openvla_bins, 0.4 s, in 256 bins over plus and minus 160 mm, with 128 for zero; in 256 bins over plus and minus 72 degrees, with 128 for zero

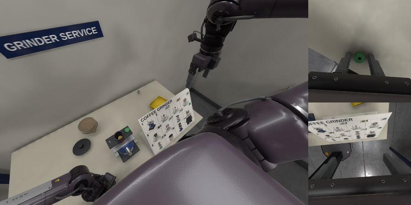R 192 -101 456, 0 64 77, 79 -48 40, 110. L -239 469 566, 0 64 77, 38 -71 59, 41. Base. Camera 751, 0 -64 -77

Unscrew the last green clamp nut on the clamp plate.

128 128 128 128 128 128 255 128 120 119 128 133 134 98 128 128 128
